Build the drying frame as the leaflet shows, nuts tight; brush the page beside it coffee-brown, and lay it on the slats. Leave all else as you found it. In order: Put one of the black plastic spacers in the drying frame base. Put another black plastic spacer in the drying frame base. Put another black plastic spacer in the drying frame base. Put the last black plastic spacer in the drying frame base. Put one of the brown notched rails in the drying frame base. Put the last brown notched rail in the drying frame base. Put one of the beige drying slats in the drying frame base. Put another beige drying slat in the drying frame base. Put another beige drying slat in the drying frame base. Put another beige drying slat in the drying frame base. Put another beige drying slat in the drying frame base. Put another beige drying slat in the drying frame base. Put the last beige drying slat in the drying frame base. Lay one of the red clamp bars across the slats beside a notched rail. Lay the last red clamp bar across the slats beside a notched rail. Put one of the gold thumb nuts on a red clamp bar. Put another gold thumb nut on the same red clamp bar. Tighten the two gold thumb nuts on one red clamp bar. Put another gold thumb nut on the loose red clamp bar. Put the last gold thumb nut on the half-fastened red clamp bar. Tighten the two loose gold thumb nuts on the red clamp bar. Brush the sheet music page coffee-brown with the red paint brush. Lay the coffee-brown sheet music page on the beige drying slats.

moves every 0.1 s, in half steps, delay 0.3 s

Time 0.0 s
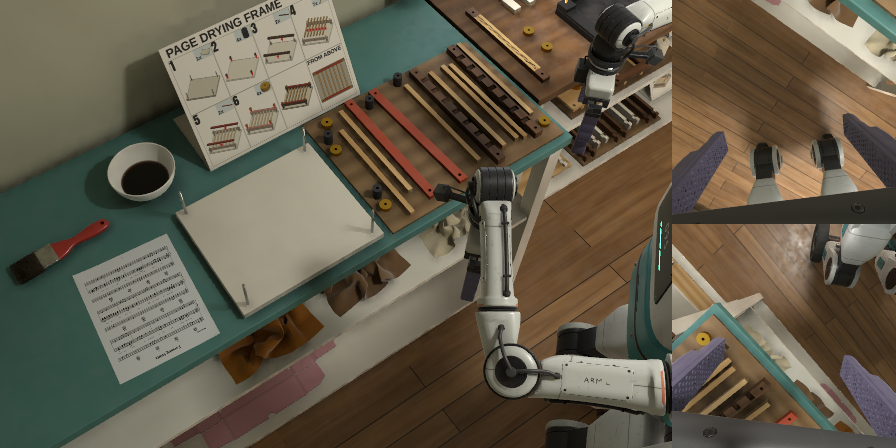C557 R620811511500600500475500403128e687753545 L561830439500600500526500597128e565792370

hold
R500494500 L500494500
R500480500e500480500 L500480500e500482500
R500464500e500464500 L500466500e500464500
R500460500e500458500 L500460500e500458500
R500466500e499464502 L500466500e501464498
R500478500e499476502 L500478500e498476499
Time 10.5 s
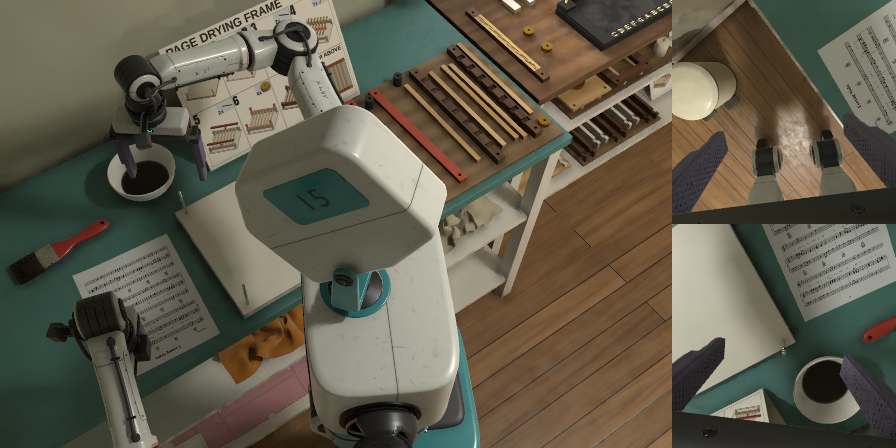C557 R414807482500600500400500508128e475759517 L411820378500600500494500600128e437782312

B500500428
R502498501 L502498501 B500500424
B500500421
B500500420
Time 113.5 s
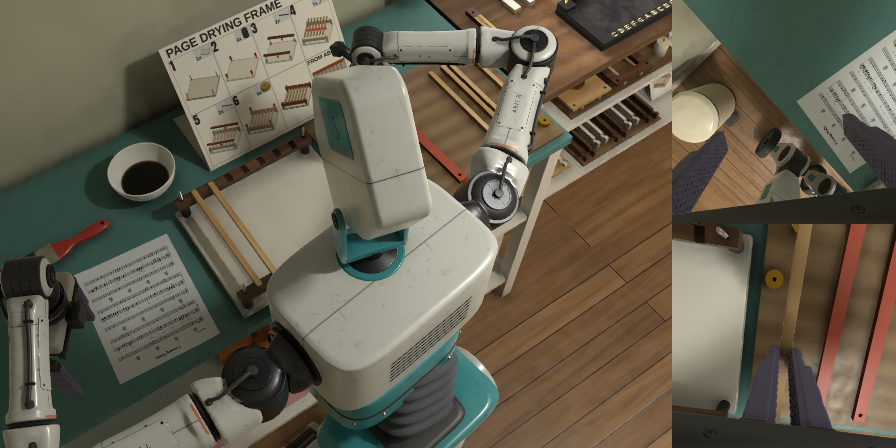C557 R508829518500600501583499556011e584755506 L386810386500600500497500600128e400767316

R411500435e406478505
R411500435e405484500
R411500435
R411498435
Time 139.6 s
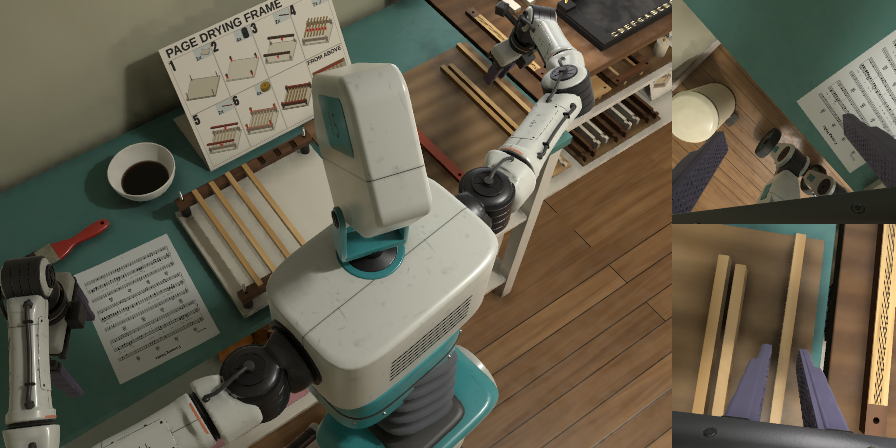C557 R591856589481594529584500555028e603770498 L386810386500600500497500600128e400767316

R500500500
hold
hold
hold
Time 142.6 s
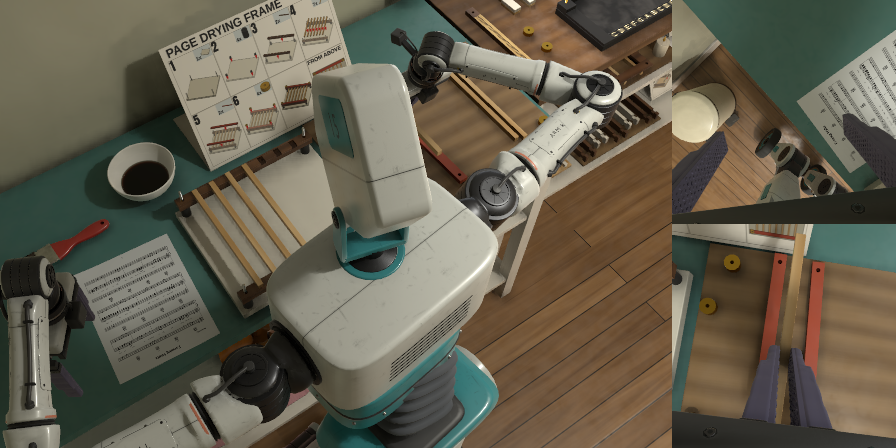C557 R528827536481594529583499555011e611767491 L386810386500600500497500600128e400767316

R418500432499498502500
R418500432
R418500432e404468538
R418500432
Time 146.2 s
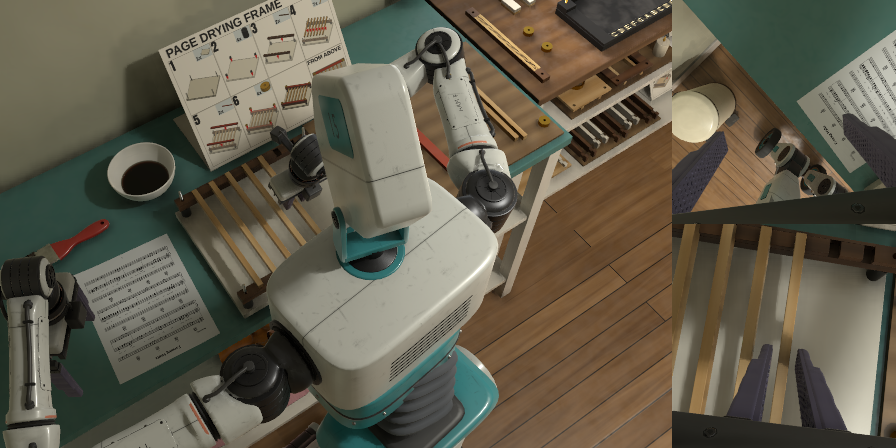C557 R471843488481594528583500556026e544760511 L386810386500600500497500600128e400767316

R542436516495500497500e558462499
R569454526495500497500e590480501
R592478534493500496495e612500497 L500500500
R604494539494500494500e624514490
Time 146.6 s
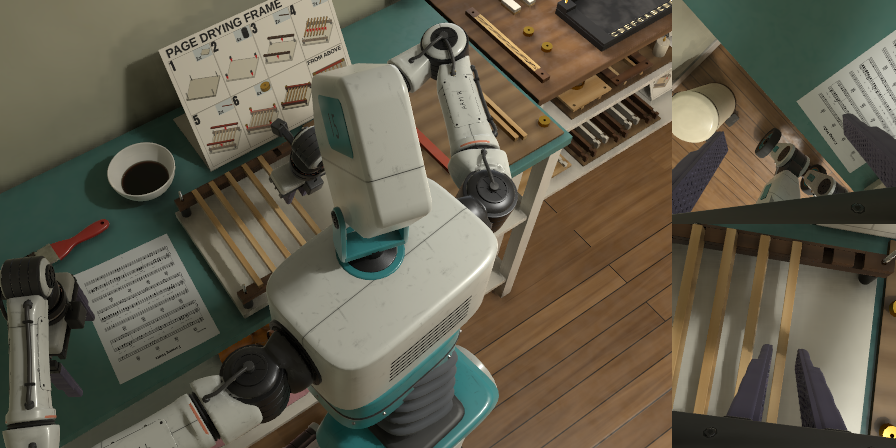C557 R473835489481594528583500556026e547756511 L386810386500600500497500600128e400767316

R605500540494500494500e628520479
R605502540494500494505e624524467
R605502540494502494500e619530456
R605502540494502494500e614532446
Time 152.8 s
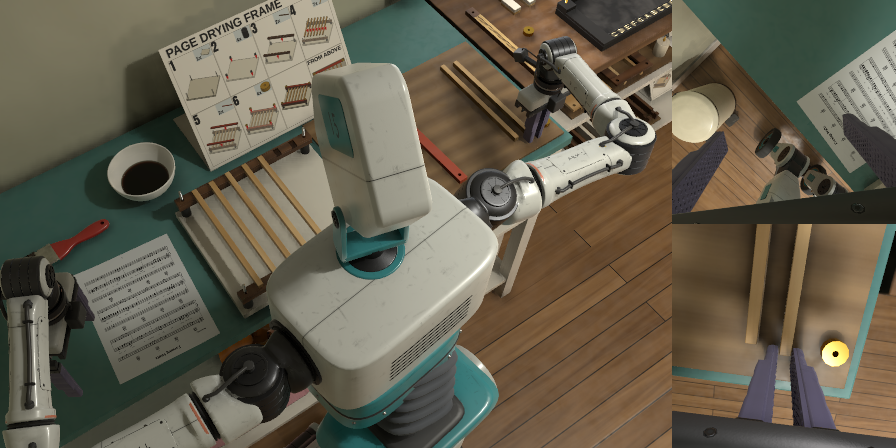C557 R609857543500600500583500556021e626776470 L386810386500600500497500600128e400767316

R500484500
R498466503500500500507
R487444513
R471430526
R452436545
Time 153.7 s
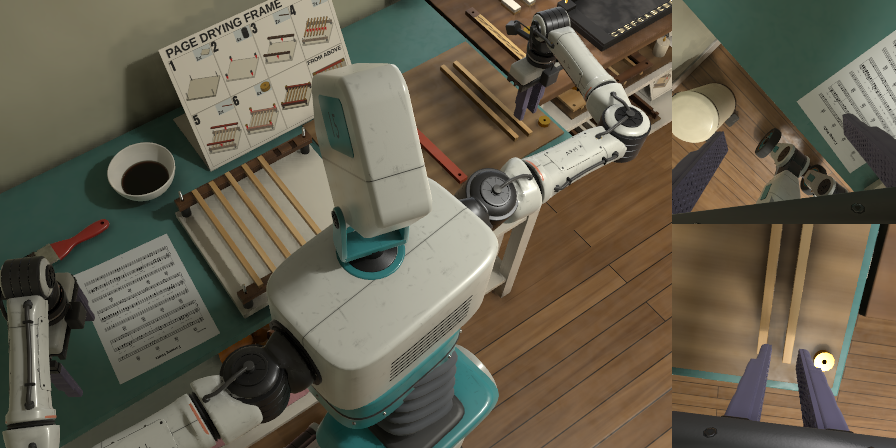C557 R601842550499600501583500556028e623773475 L386810386500600500497500600128e400767316

R435472563
R451480547
R469486530e465482525
R487492513
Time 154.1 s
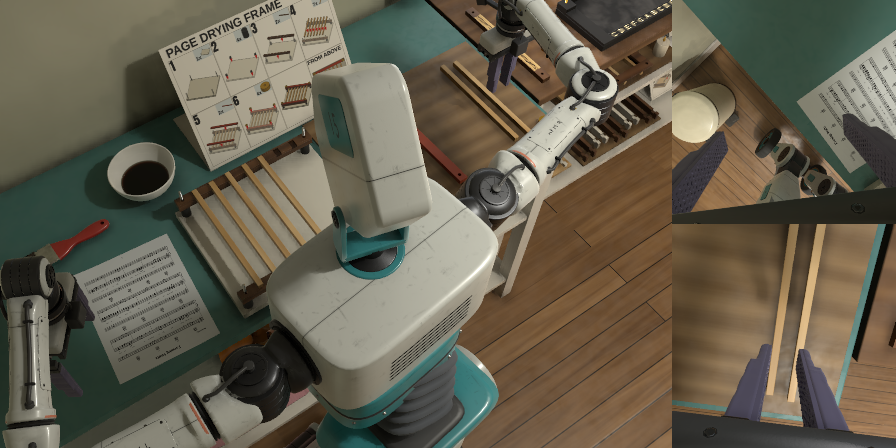C557 R586835564500600500583500556028e611767491 L386810386500600500497500600128e400767316

R497496505
R502502501
hold
hold
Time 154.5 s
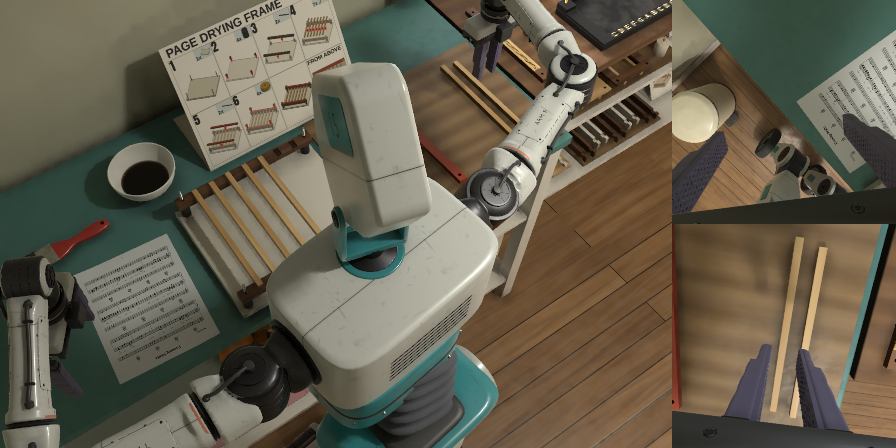C557 R579832570500600500583500556028e602763498 L386810386500600500497500600128e400767316

hold
R500514500
R500532500
R501558498
R500578500
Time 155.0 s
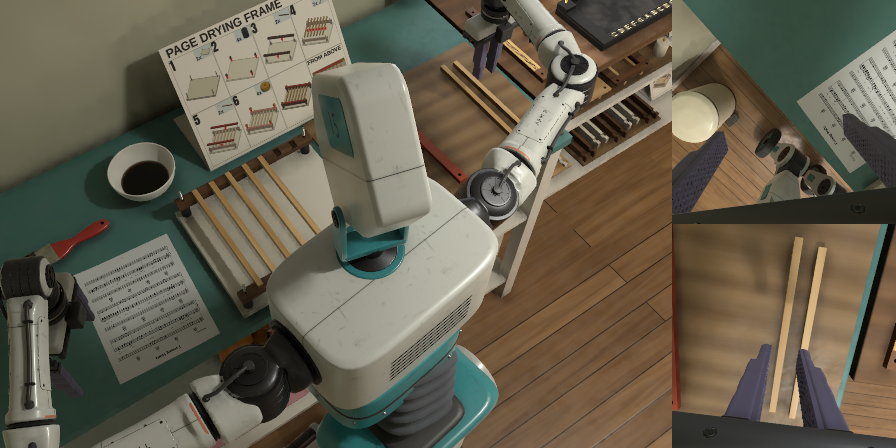C557 R580832570500600500583500556028e602763498 L386810386500600500497500600128e400767316

R502582501
R499574502
R500554500
R500536500
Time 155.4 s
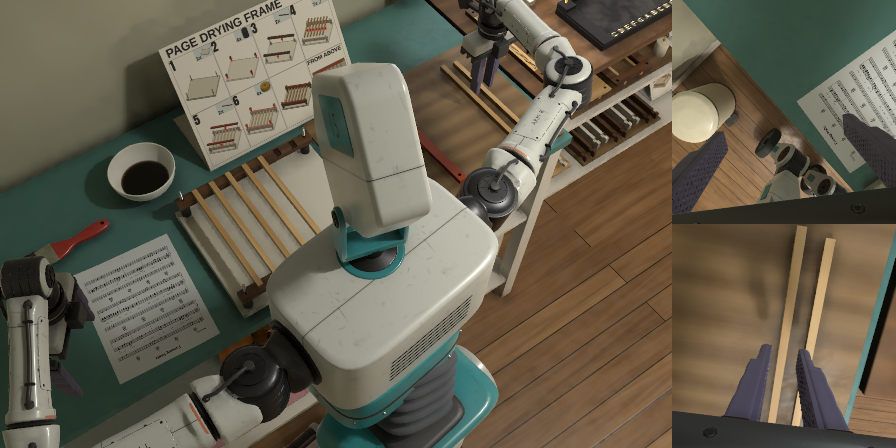C557 R580846570500600500583500556028e601766499 L386810386500600500497500600128e400767316

R500518500
hold
R500500500
hold
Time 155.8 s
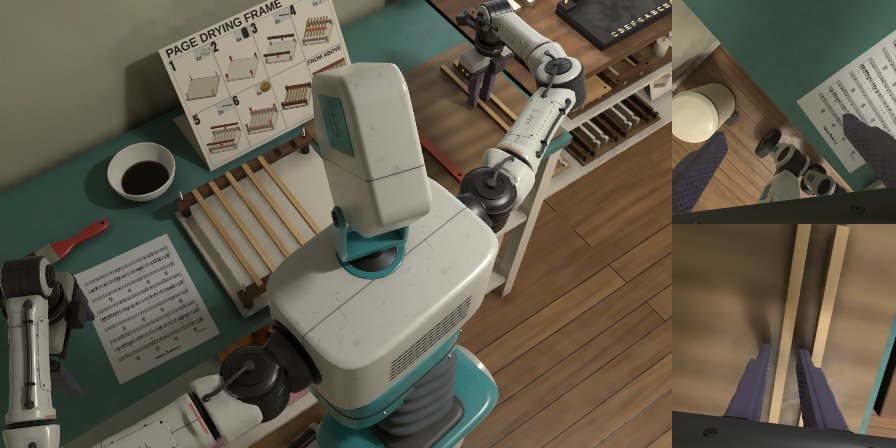C557 R580857570500600500583500556028e599768500 L386810386500600500497500600128e400767316

R500500500500500500479
hold
hold
hold
hold
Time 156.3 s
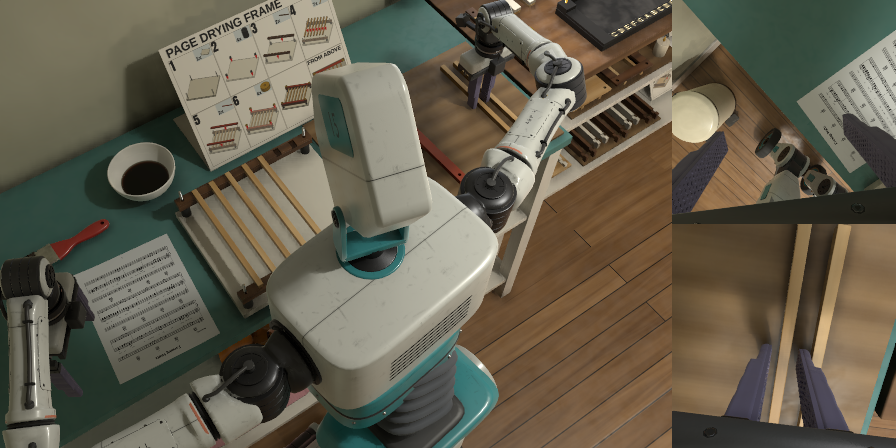C557 R580857570500600500583500556028e599768500 L386810386500600500497500600128e400767316

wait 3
R499482502
R499462502
R498434499
R498410496
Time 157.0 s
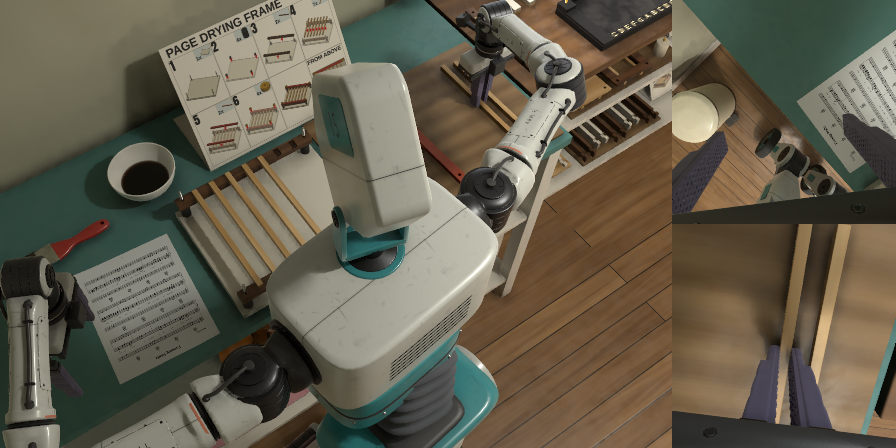C557 R580857570500600500583500556011e599768500 L386810386500600500497500600128e400767316

R484402487
R469410475
R445436459
R425464444
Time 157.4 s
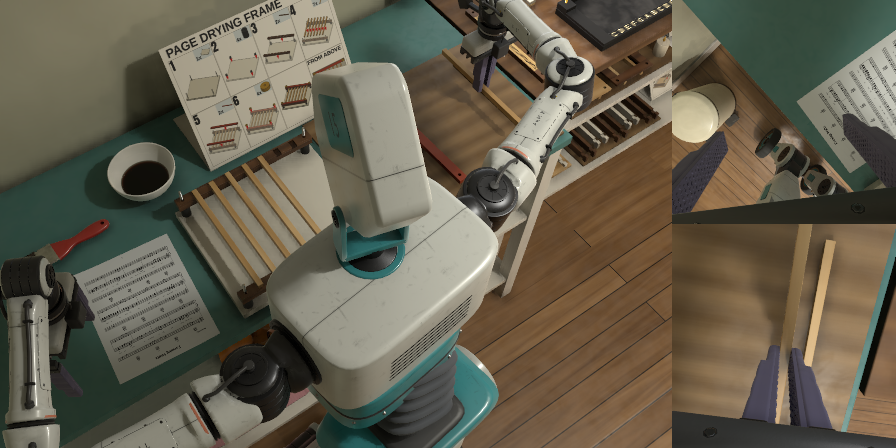C557 R579841569500600501583500556011e602766498 L386810386500600500497500600128e400767316

R416486435
R411496435
R411502435e494492501
R411502435e488488507
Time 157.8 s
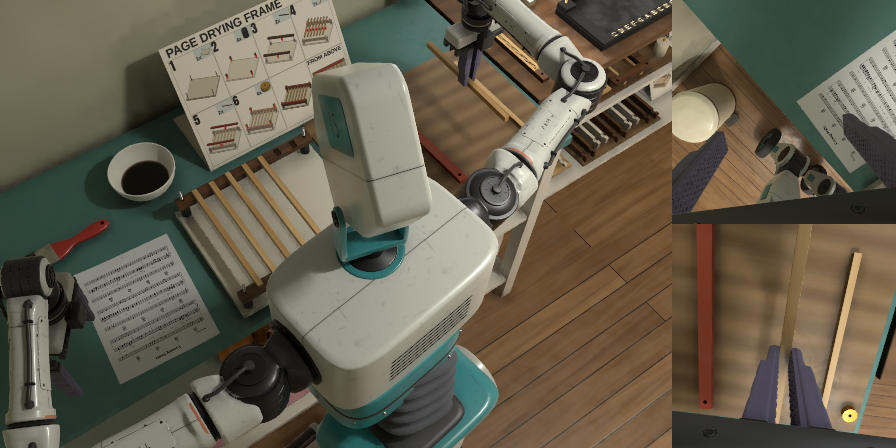C557 R566829559500600501583499556011e606765496 L386810386500600500497500600128e400767316

R409500434
R411500432
R412502433
R414502434
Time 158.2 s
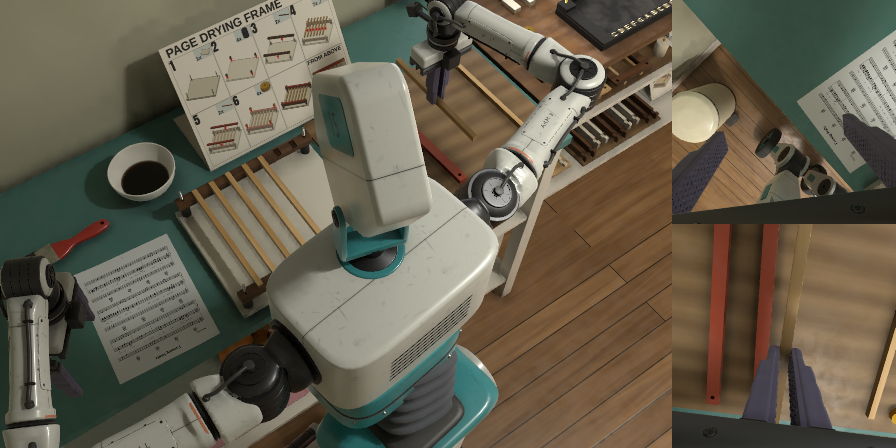C557 R547829545500600501583499556011e605763496 L386810386500600500497500600128e400767316

R411500435
R411500435e449474527
R413500436e442472527
R413498436
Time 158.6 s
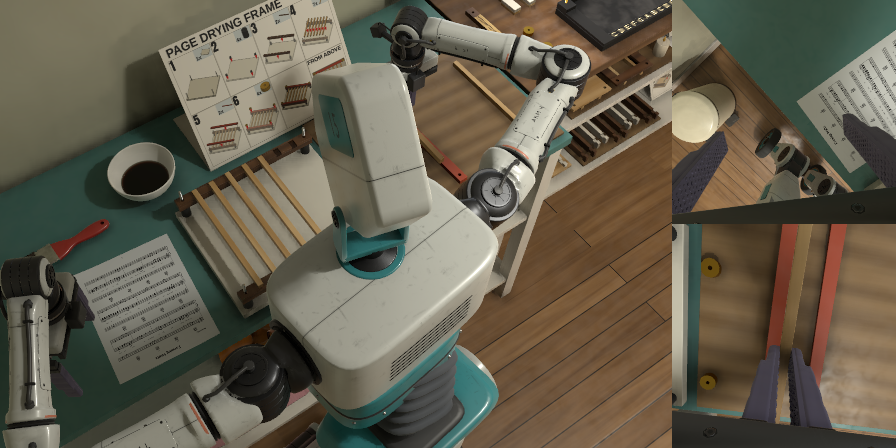C557 R528829531500600501583499556011e599761500 L386810386500600500497500600128e400767316

R413500436
R413500436
R413500436
R414500434
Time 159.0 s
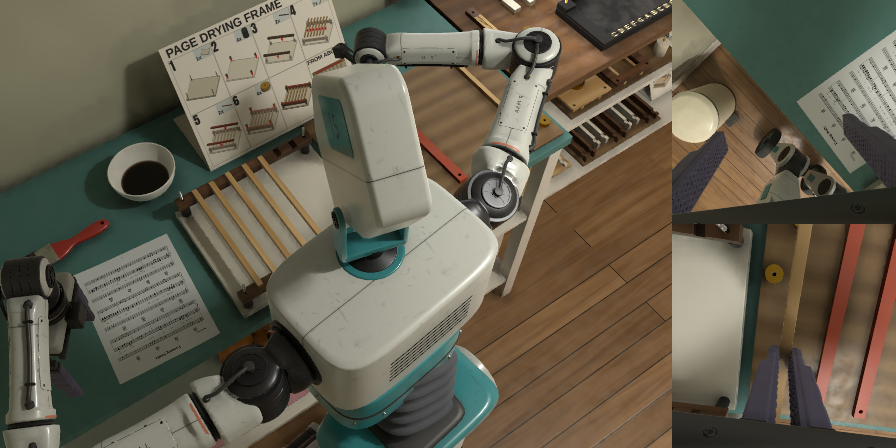C557 R509829516501600500583499556011e586756506 L386810386500600500497500600128e400767316

R414502437
R420506443e410486503
R442512457
R466516475
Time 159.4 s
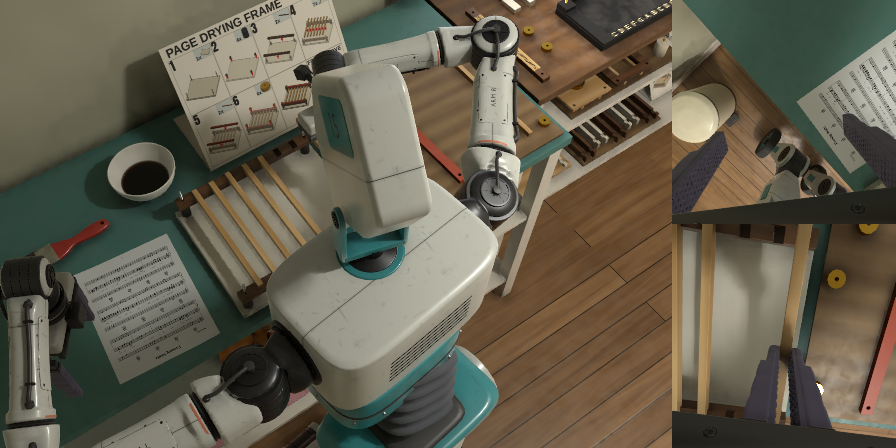C557 R491829502501600500583499556011e567753510 L386810386500600500497500600128e400767316

R488512490
R497504498
hold
R500500500500498500500
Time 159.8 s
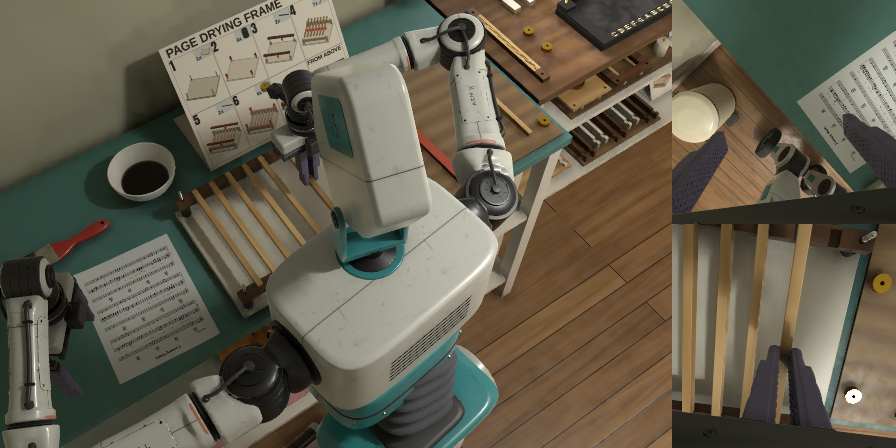C557 R480831494500600500583500556011e552752511 L386810386500600500497500600128e400767316

hold
hold
R500508500
R500520500
R499534502
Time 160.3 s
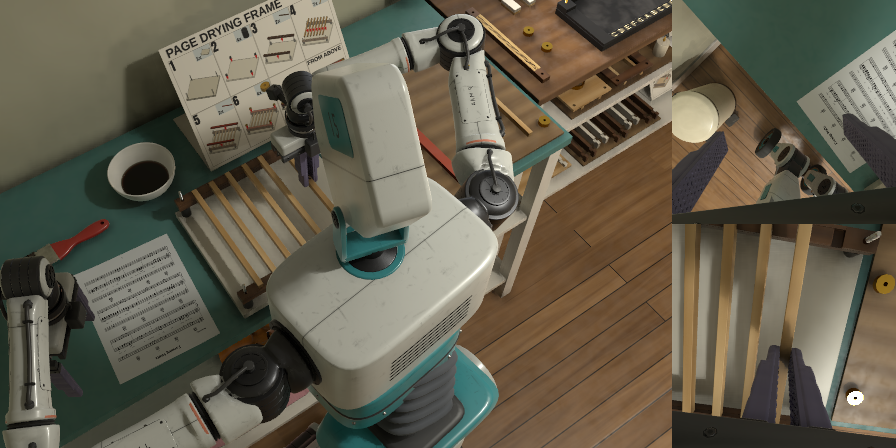C557 R480832494500600500583500556011e552752511 L386810386500600500497500600128e400767316

R499542502
R500538500
R500528500
R500520500
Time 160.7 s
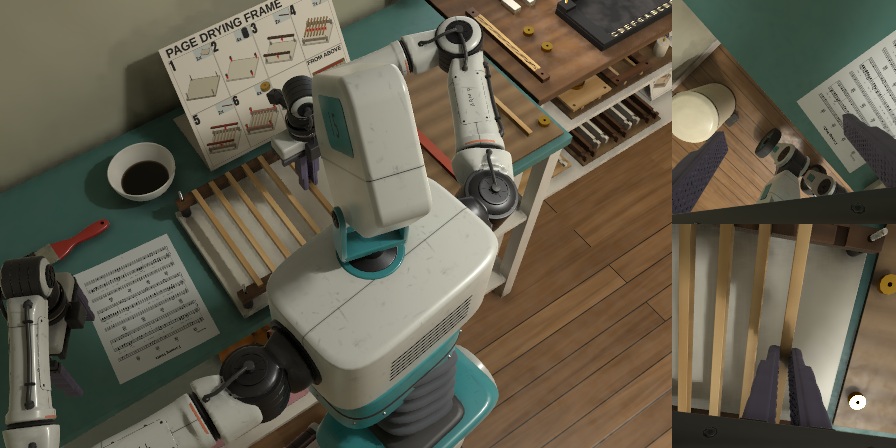C557 R480836494500600500583500556011e551754511 L386810386500600500497500600128e400767316

R500514500
hold
R500508500
hold
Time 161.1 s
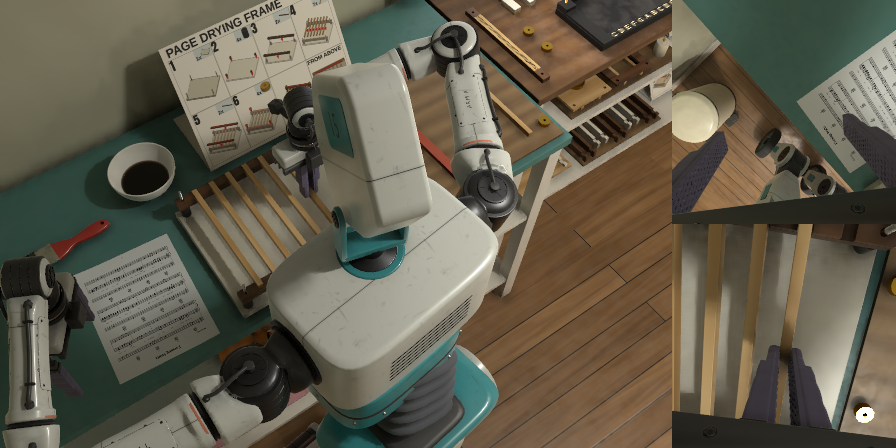C557 R480842494500600500583500556011e550757511 L386810386500600500497500600128e400767316

hold
R500506500
R500504500
hold
R498504499
R497504498
hold
R497506498
hold
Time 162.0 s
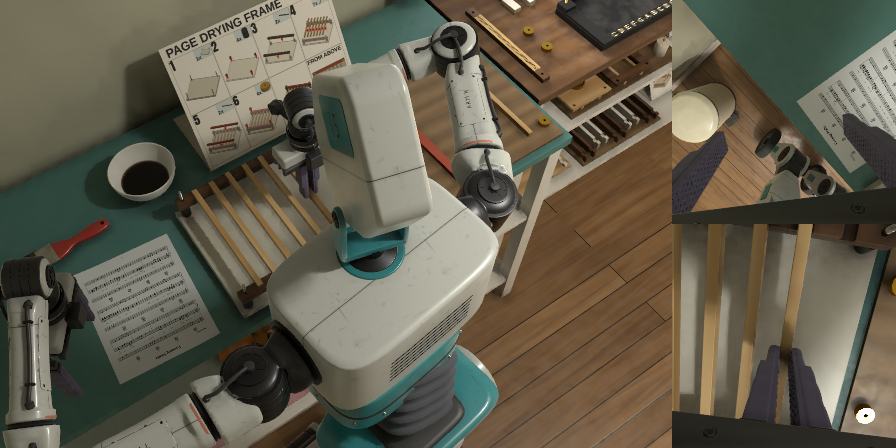C557 R479843494500600500583500556011e550757511 L386810385500600500497500600128e400767316

hold
R498504499
hold
R500504500
R502504501
R503504502
R505504503
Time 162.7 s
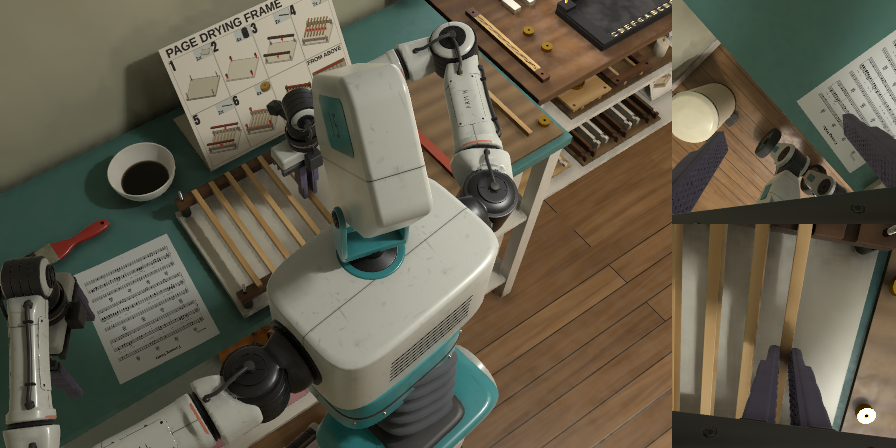C557 R479843494500600501583500556011e550757511 L386810386500600500497500600128e400767316

R507504504
R508504503
hold
hold
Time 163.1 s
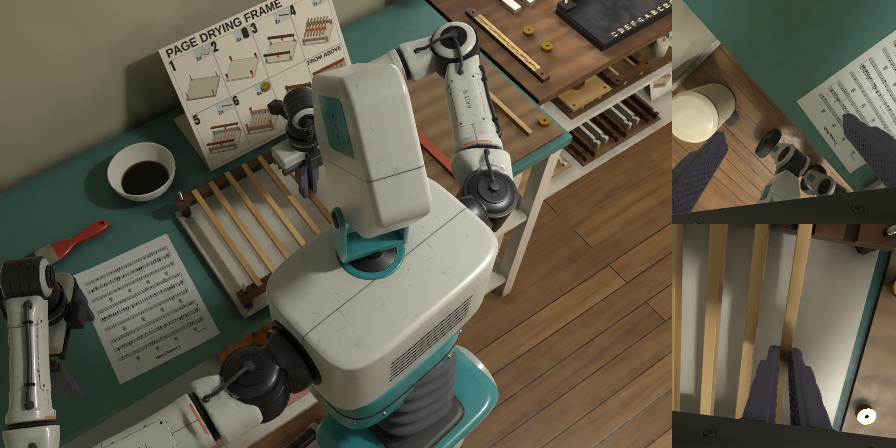C557 R479842494499600500582500557011e550757511 L386810385500600500497500600128e400767316

R502502501
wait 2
R502504501
R500504500
R500504500
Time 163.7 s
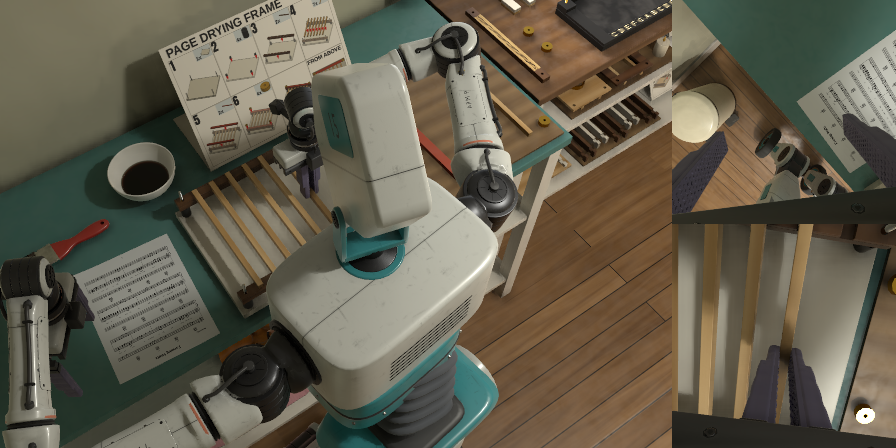C557 R480843494500600499583500556011e551757512 L386810386500600500497500600128e400767316

hold
hold
R499502502502500501515
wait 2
R500502500500500500500
hold
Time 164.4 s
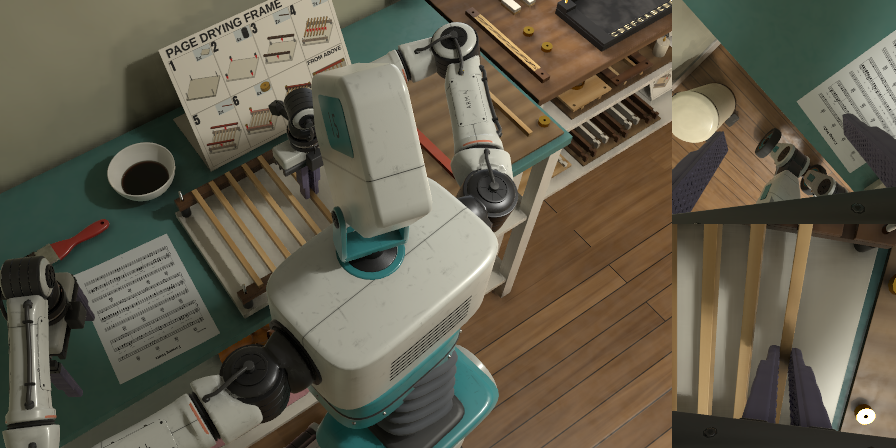C557 R480843494500600500583500556011e551758512 L386810386500600500497500600128e400767316

hold
hold
hold
R499484502
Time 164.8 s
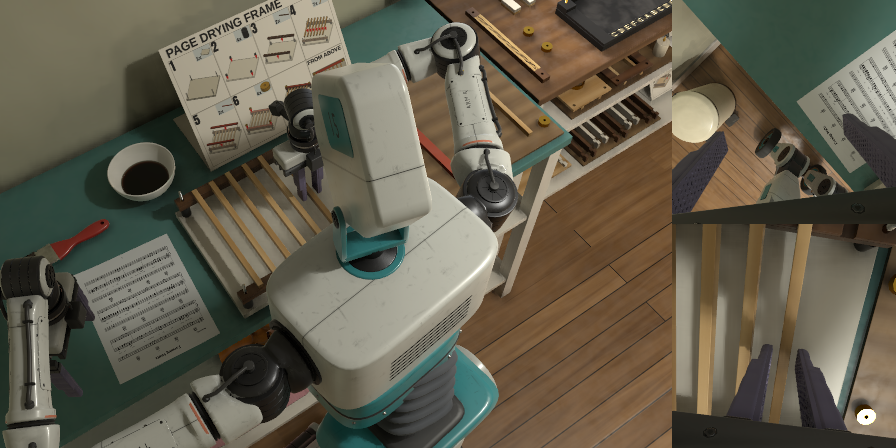C557 R480844494500600500583500556026e551758512 L386810386500600500497500600128e400767316

R502466504500500500505
R515446510
R532436521e541468496
R554450538
R573474553
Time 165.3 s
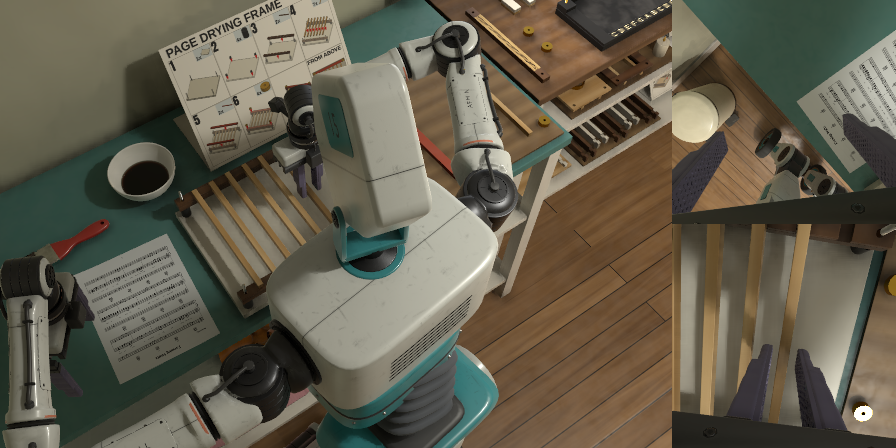C557 R480840494500600500583500556026e551756511 L386810386500600500497500600128e400767316

R585492560500500500497
R587498561
R587500561
R587502561
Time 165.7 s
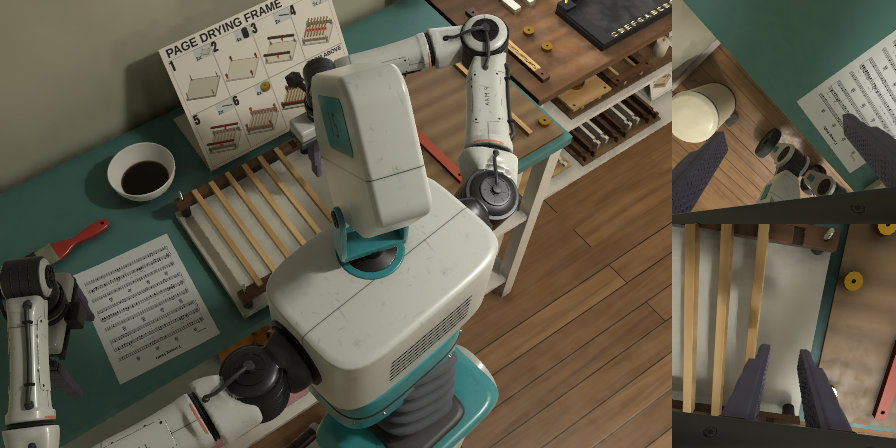C557 R491830502500600500583500556031e565753511 L386810386500600500497500600128e400767316

R587502561
R587500561
R587498561
R587500561
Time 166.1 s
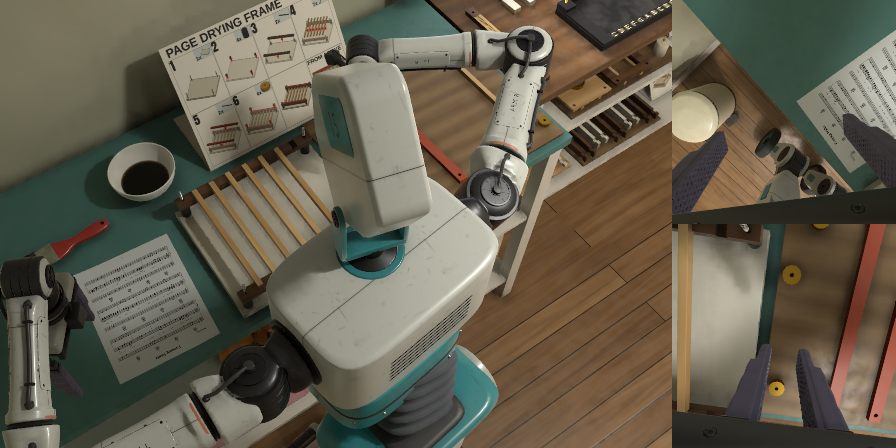C557 R510830516499600500583501556028e585757507 L386810386500600500497500600128e400767316

R587500561
R586500563
R586500563
R587502561
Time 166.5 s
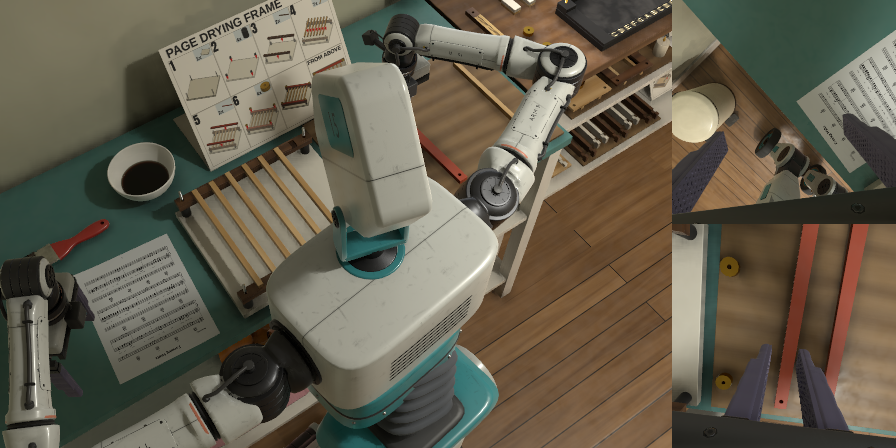C557 R528830529499600500583501556028e598762500 L386810386500600500497500600128e400767316

R587500561501500498500
R587500561
R587500561
R587500561
